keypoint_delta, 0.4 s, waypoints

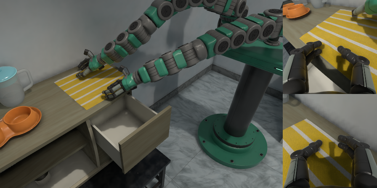R -337 589 916, -84 53 14, 7 -16 99, 41, tips 0 -29 145, 12 29 147, -12 29 147. L -165 590 744, -88 47 3, 12 17 98, 40, tips 0 29 145, 12 -29 147, -12 -29 146. Camera 1407, -1 64 77, 100 2 0

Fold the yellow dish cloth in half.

R499504501501503496502501505t500496501i500500499m500499500 L491504499501503483501499512t500493500i500508500m500507500
